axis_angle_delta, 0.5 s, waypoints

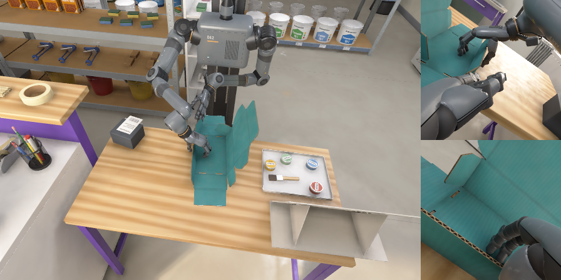R 607 -55 820, 1 -3 -100, -6 100 -3, 58, tips 17 10 123, 27 86 124, 6 83 124, -16 80 121. L 358 -147 875, 32 -86 -40, -88 -42 21, 46, tips 71 -88 86, 33 -144 96, 6 -156 98, -22 -147 93. Base. Camera 1391 76 1752, -68 -6 -73, -13 99 3

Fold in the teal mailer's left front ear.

right position: 0.0 -0.2 -0.5; rotation: -0.99 0.13 -0.04 0.7; gripper: 6.8; thumb: 0.0 -0.4 0.0; index: 0.0 0.3 0.1; middle: 0.0 0.8 0.1; ring: -0.1 0.7 0.0
left position: 2.3 3.4 0.9; rotation: 0.74 0.14 0.66 0.1; gripper: 4.6; index: 0.0 -0.1 -0.2; middle: 0.0 -0.1 -0.3; ring: 0.0 0.0 0.0
base: 0.0 0.0 0.0
